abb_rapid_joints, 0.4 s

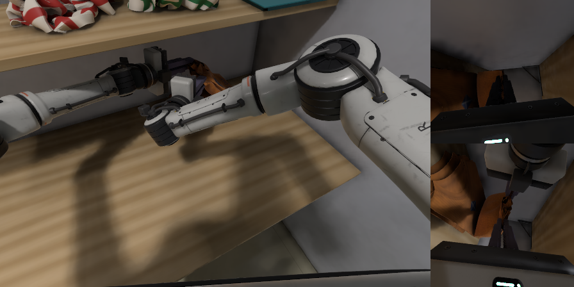R joints 92 -10 -120 74 25 -92 31, 653 12 966, 93 -30 -20, 18 -7 98, 6. L joints 78 26 -95 57 16 10 -22, 776 55 964, 73 -65 -20, 15 -13 98, 7. Torso joints 333. Base. Head -3 52. Camera 145 -4 1295, 62 -3 -78, -5 -100 0
T_ROB_R: MoveAbsJ [92.0,-10.1,-120.1,74.4,25.3,-92.3,30.6], vmax, fine, tool0;
T_ROB_R: g_MoveTo 6.2;
T_ROB_L: MoveAbsJ [77.7,26.0,-95.2,57.1,16.0,9.8,-22.0], vmax, fine, tool0;
T_ROB_L: g_MoveTo 7.2;
Set_torso [332.7];
Set_base [0.0,0.0,0.0];
Set_head [-3.0,51.6];

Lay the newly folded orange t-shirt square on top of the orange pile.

T_ROB_R: MoveAbsJ [90.3,-11.9,-118.5,72.3,27.2,-90.8,28.7], vmax, fine, tool0;
T_ROB_R: g_MoveTo 6.6;
T_ROB_L: MoveAbsJ [81.2,28.4,-102.6,59.3,16.4,10.1,-17.4], vmax, fine, tool0;
T_ROB_L: g_MoveTo 4.1;
Set_base [-0.2,0.0,0.0];
